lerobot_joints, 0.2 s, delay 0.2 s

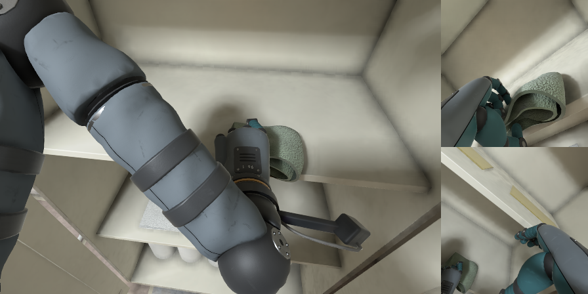R joints 169 16 -87 76 107 -109 63, 291 -36 1314, 32 -8 -94, 94 -6 33, 96, tips 15 -12 123, 21 106 124, 4 106 125, -13 107 122, -28 104 102. L joints 125 3 -114 134 49 -105 137, 412 -2 965, 61 7 -79, -79 -8 -61, 19, tips 16 -23 106, 17 -71 106, 6 -44 71, -10 -40 62, -21 -40 57. Torso joints 620. Camera 134 10 1264, 70 9 -71, 13 -99 0
{"right_j1.pos": 169.3, "right_j2.pos": 15.9, "right_j3.pos": -87.5, "right_j4.pos": 76.0, "right_j5.pos": 107.1, "right_j6.pos": -108.6, "right_j7.pos": 62.5, "right_grip.pos": 100, "right_thumb_x.pos": 14.9, "right_thumb_y.pos": -12.0, "right_thumb_z.pos": 123.1, "right_index_x.pos": 21.1, "right_index_y.pos": 105.6, "right_index_z.pos": 124.2, "right_middle_x.pos": 3.9, "right_middle_y.pos": 106.3, "right_middle_z.pos": 125.3, "right_ring_x.pos": -12.5, "right_ring_y.pos": 106.7, "right_ring_z.pos": 121.6, "right_little_x.pos": -28.2, "right_little_y.pos": 104.4, "right_little_z.pos": 102.2, "left_j1.pos": 125.1, "left_j2.pos": 2.9, "left_j3.pos": -113.9, "left_j4.pos": 133.8, "left_j5.pos": 48.9, "left_j6.pos": -105.4, "left_j7.pos": 137.1, "left_grip.pos": 20, "left_thumb_x.pos": 15.7, "left_thumb_y.pos": -23.1, "left_thumb_z.pos": 105.9, "left_index_x.pos": 16.9, "left_index_y.pos": -71.0, "left_index_z.pos": 106.2, "left_middle_x.pos": 6.3, "left_middle_y.pos": -44.0, "left_middle_z.pos": 70.7, "left_ring_x.pos": -9.8, "left_ring_y.pos": -40.0, "left_ring_z.pos": 62.5, "left_little_x.pos": -20.9, "left_little_y.pos": -39.6, "left_little_z.pos": 56.5, "t1.pos": 619.9}

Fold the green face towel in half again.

{"right_j1.pos": 169.3, "right_j2.pos": 15.9, "right_j3.pos": -87.5, "right_j4.pos": 75.8, "right_j5.pos": 107.1, "right_j6.pos": -108.7, "right_j7.pos": 62.4, "right_grip.pos": 100, "right_thumb_x.pos": 14.9, "right_thumb_y.pos": -12.0, "right_thumb_z.pos": 123.1, "right_index_x.pos": 21.1, "right_index_y.pos": 105.6, "right_index_z.pos": 124.3, "right_middle_x.pos": 3.9, "right_middle_y.pos": 106.3, "right_middle_z.pos": 125.3, "right_ring_x.pos": -12.6, "right_ring_y.pos": 106.7, "right_ring_z.pos": 121.6, "right_little_x.pos": -28.2, "right_little_y.pos": 104.3, "right_little_z.pos": 102.2, "left_j1.pos": 128.0, "left_j2.pos": 6.6, "left_j3.pos": -108.6, "left_j4.pos": 133.2, "left_j5.pos": 54.6, "left_j6.pos": -102.4, "left_j7.pos": 131.6, "left_grip.pos": 5, "left_thumb_x.pos": 18.0, "left_thumb_y.pos": -33.9, "left_thumb_z.pos": 103.1, "left_index_x.pos": 18.6, "left_index_y.pos": -61.9, "left_index_z.pos": 104.3, "left_middle_x.pos": 6.2, "left_middle_y.pos": -44.0, "left_middle_z.pos": 65.6, "left_ring_x.pos": -9.8, "left_ring_y.pos": -39.9, "left_ring_z.pos": 58.5, "left_little_x.pos": -21.1, "left_little_y.pos": -40.6, "left_little_z.pos": 53.2, "t1.pos": 619.1}
